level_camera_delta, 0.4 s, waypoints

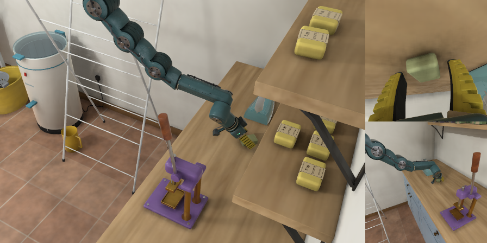R 310 1089 1096, 62 77 17, -26 0 97, 71. Camera 1110, 2 67 74, 100 -2 0

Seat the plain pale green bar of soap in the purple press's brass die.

R500500500500500500461
